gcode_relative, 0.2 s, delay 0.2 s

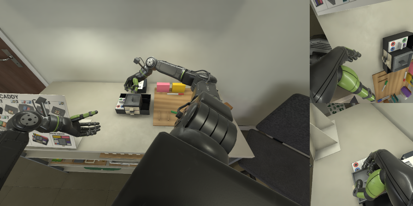R 465 -415 167, -11 71 -69, 97 -7 -23, 17, tips 17 24 106, 17 67 108, 6 43 74, -10 41 66, -21 39 60. L 464 -177 178, -46 -85 -24, -28 -12 95, 96, tips 15 12 123, 21 -106 124, 4 -106 125, -13 -107 122, -28 -104 102. Base. Head -58 47. Camera 65 -71 620, 36 -58 -73, -85 -53 0

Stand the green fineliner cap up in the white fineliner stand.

T1 G91 G1 X-34.7 Y-16.9 Z-8.1 A0.8 B-6.6 C10.4 S10.2
T1 M100 (thumb) 0.0 1.6 -0.2
T1 M100 (index) -0.8 -0.3 -0.3
T1 M100 (middle) 0.0 0.0 -0.2
T1 M100 (ring) 0.0 0.0 -0.2
T1 M100 (little) -0.1 0.0 -0.1
